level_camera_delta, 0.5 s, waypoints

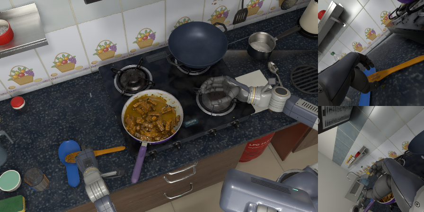R 150 939 630, -90 3 -43, -43 -5 90, 52, tips 15 13 124, 21 80 126, 4 80 125, -12 80 122, -27 83 109. L -320 1278 548, -24 88 40, 34 46 -82, 42, tips 15 -18 124, 23 -75 126, 6 -75 125, -10 -40 66, -21 -39 59. Base. Camera 1351, -2 85 53, 100 2 0

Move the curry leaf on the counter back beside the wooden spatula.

R499500500500500500499t500500500i500500500m499500500r500500500l500500500 L495507499458465463499t500500500m500500501r500500500l500500499 B500500500
